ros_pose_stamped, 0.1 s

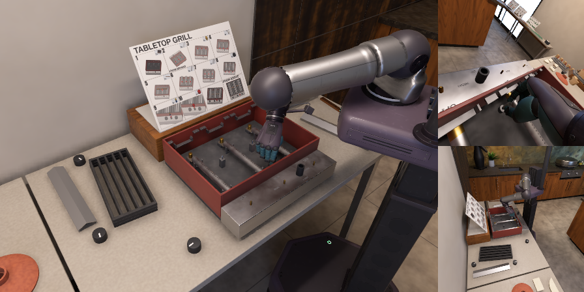R 320 96 77, -9 8 -99, -15 98 10, 0, tips 15 37 124, 16 60 125, 7 44 67, -10 42 60, -21 40 55. Base. Camera 57 907 833, 39 -67 -64, -86 -51 1
pose: {position: {x: 0.3198, y: 0.0962, z: 0.0772}, orientation: {x: 0.076, y: -0.995, z: -0.045, w: 0.041}}
gripper: {position: 0.0002}
thumb: {thumb_x: 0.0151, thumb_y: 0.0369, thumb_z: 0.1242}
index: {index_x: 0.0158, index_y: 0.0601, index_z: 0.1252}
middle: {middle_x: 0.0066, middle_y: 0.0442, middle_z: 0.0672}
ring: {ring_x: -0.0096, ring_y: 0.0416, ring_z: 0.0596}
little: {little_x: -0.0214, little_y: 0.0402, little_z: 0.0548}
base: {forward: 0.0000, left: 0.0000, turn_left: 0.000}

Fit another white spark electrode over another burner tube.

pose: {position: {x: 0.3192, y: 0.0959, z: 0.0755}, orientation: {x: 0.076, y: -0.995, z: -0.045, w: 0.040}}
gripper: {position: 0.0000}
thumb: {thumb_x: 0.0159, thumb_y: 0.0426, thumb_z: 0.1226}
index: {index_x: 0.0158, index_y: 0.0555, index_z: 0.1238}
middle: {middle_x: 0.0065, middle_y: 0.0441, middle_z: 0.0670}
ring: {ring_x: -0.0096, ring_y: 0.0417, ring_z: 0.0593}
little: {little_x: -0.0211, little_y: 0.0400, little_z: 0.0551}
base: {forward: 0.0000, left: 0.0002, turn_left: 0.000}
